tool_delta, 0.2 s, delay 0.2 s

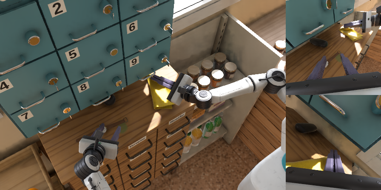R 38 1010 771, -74 24 62, 49 -45 75, 2. L -141 985 502, 16 58 80, 98 0 -20, 55. Camera 1074, -1 83 56, 100 1 0

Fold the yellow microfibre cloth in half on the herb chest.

R496514497506502532498 L500500500
